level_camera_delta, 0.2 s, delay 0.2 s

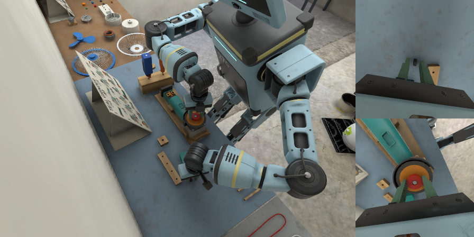R 101 737 559, 1 100 0, 98 -1 18, 39. L 80 837 308, 0 100 -1, -96 0 -29, 25. Base. Camera 861, 2 81 59, 100 -3 0

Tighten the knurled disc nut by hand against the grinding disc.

R500504500500527500495 L500500500
